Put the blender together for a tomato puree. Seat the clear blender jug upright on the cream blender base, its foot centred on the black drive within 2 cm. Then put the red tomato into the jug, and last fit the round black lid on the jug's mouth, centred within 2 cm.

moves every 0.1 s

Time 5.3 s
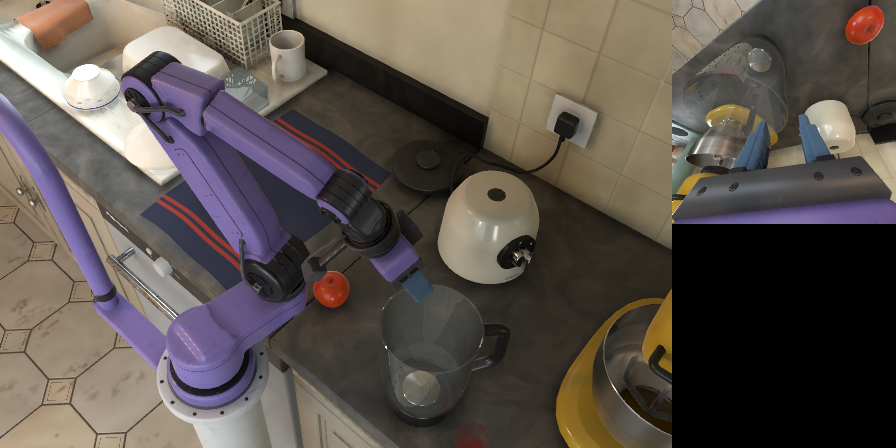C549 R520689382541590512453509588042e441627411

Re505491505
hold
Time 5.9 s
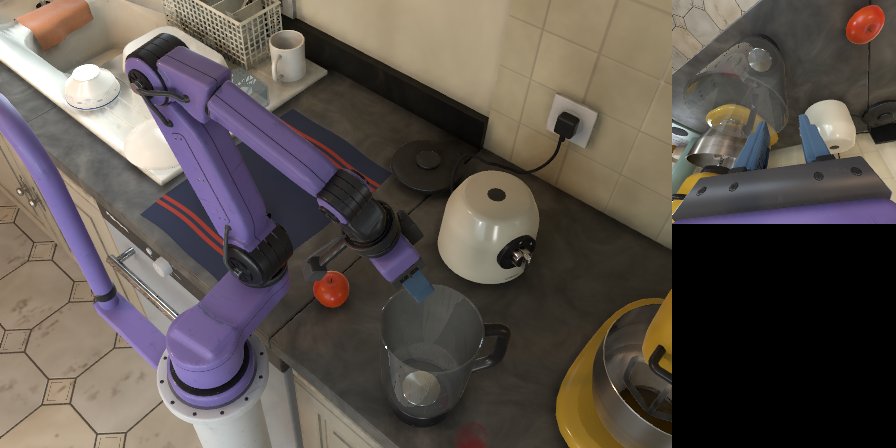C549 R520689382541590512453509588042e443621413

hold
Re499494496
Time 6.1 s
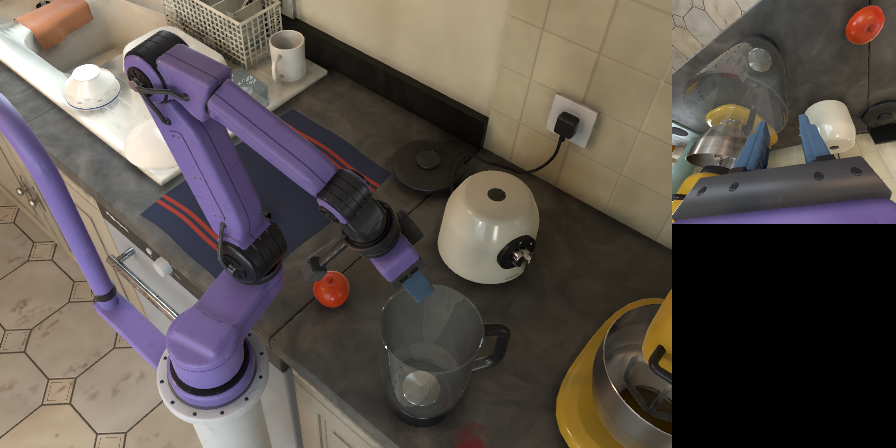C549 R520689382541590512453510588042e443620412

hold
R500502500e498495494
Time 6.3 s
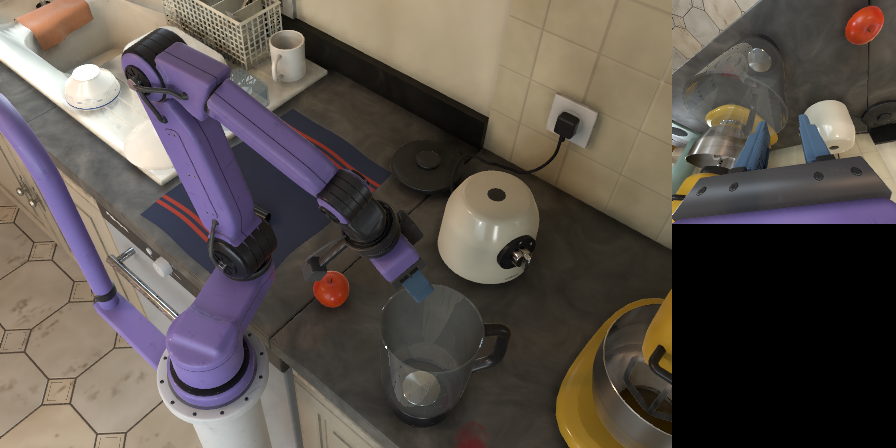C549 R520689382541590512453509588042e443619411

R500508499e500496494
R500514500
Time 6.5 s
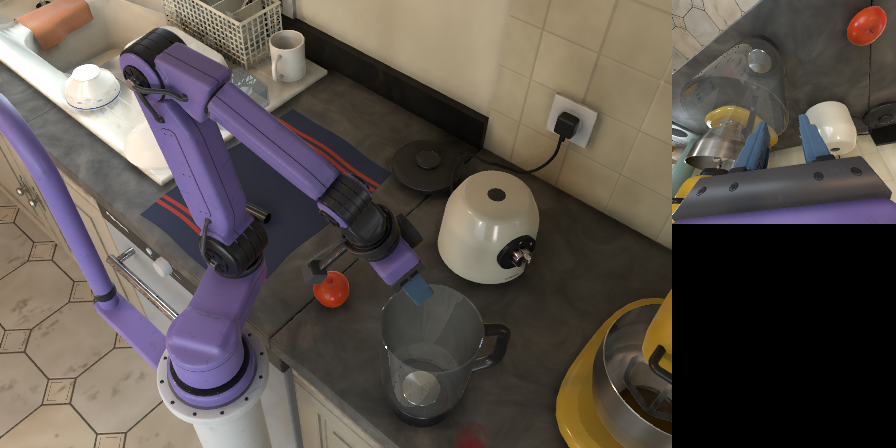C549 R520691381541590512453510588042e443618410

R500517500
R500518501
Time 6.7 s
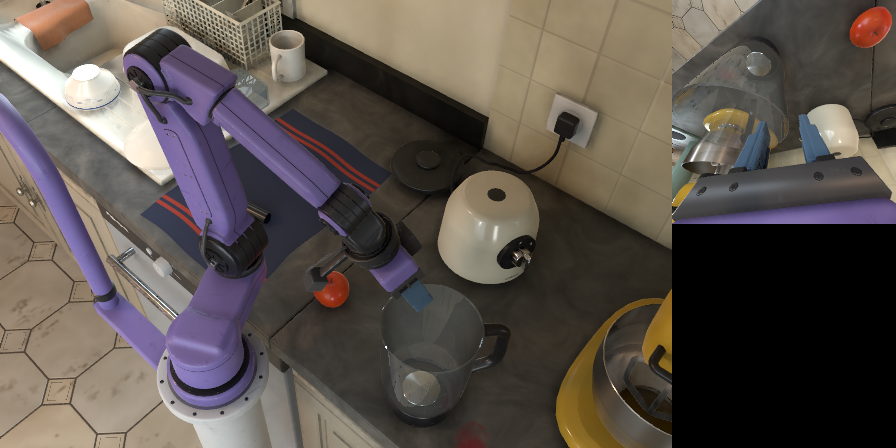C549 R520695382541590512453509588042e444617409

R500518501
R501517500
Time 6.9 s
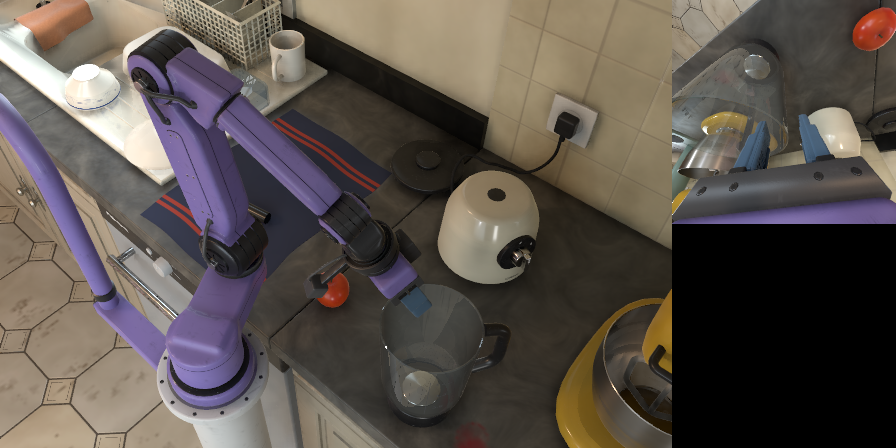C549 R520699382541590512453509588042e446617408

R501516500
R500514500
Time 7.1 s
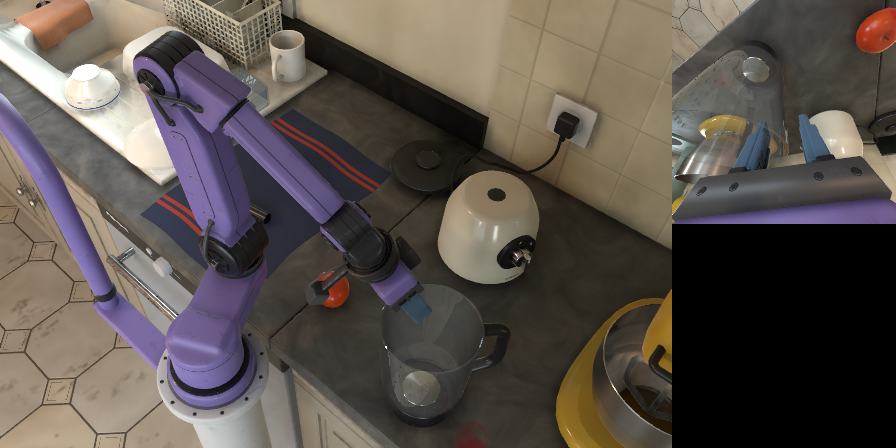C549 R521702382541590512453510588042e448617407

R500508500
hold
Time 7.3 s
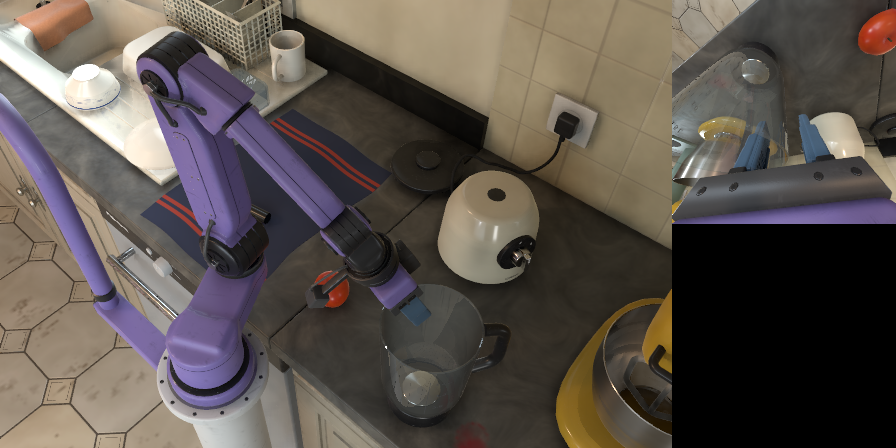C549 R521704382541590512453510588042e449617406

hold
R500500500500500500460
R500500500500500500460
R500500500500500500460
